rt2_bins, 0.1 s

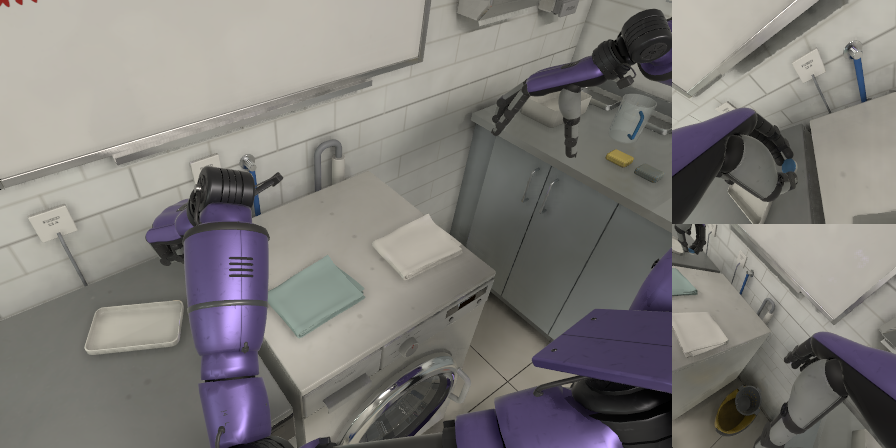R 650 -301 234, 0 0 -100, 94 35 0, 168, tips 26 -18 216, 37 182 218, 7 183 219, -22 184 213, -49 181 180. L 845 591 98, 0 -1 -100, -92 -38 0, 28, tips 26 -56 217, 41 -111 219, 11 -109 218, -17 -75 98, -39 -73 89. Camera 60 766 898, 61 -43 -67, -57 -82 1

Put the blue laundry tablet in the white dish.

0 128 128 128 128 128 128 0 128 128 128 128 128 128 128 128 128 128 128 128 128 128 128 127 144 127 128 128 137 235 128 128 128 128 128 128 128 128 128 128 128 128 128 128 128
